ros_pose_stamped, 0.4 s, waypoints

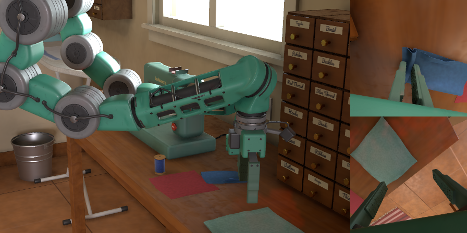R 456 -307 170, 0 0 -100, 0 -100 0, 104. L 521 129 -2, 1 0 -100, -99 -12 -1, 13. Base. Camera 266 -1377 659, 3 96 -29, 100 -3 0
right_pose: {position: {x: 0.4564, y: -0.3065, z: 0.1700}, orientation: {x: -1.000, y: 0.000, z: 0.000, w: 0.000}}
right_gripper: {position: 0.1040}
left_pose: {position: {x: 0.5211, y: 0.1293, z: -0.0024}, orientation: {x: -0.750, y: 0.662, z: -0.002, w: 0.003}}
left_gripper: {position: 0.0134}
base: {forward: 0.0000, left: 0.0000, turn_left: 0.000}

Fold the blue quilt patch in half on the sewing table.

right_pose: {position: {x: 0.4561, y: -0.3066, z: 0.1699}, orientation: {x: -1.000, y: 0.000, z: 0.000, w: 0.000}}
left_pose: {position: {x: 0.5195, y: 0.1294, z: -0.0086}, orientation: {x: -0.750, y: 0.662, z: 0.002, w: -0.001}}
left_gripper: {position: 0.0073}
base: {forward: 0.0000, left: 0.0002, turn_left: 0.000}
